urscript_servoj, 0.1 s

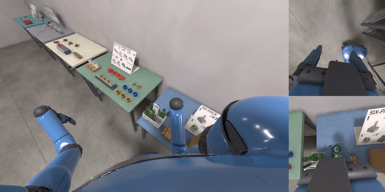R joints 13 -10 136 -22 -95 30, 409 -377 348, 38 -47 -80, -78 -63 0, 28. L joints 31 27 78 0 -105 -31, 521 480 253, 0 0 -100, 0 -100 0, 94. Torso joints 831. Base. Head -16 54. Camera 101 -21 988, 57 -17 -80, -28 -96 0
servoj([0.2300, -0.1823, 2.3758, -0.3785, -1.6499, 0.5207]) # right
rq_move(180) # right
servoj([0.5415, 0.4720, 1.3646, -0.0005, -1.8369, -0.5416]) # left
rq_move(0) # left
set_torso([0.831])
set_base([0.000, 0.000, 0.0000])
set_head([-0.2847, 0.9349])

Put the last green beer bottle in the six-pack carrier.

servoj([0.0650, -0.2598, 2.4715, -0.4756, -1.7311, 0.6541]) # right
rq_move(255) # right
servoj([0.5412, 0.4726, 1.3629, -0.0004, -1.8359, -0.5412]) # left
set_base([0.000, 0.000, 0.0004])
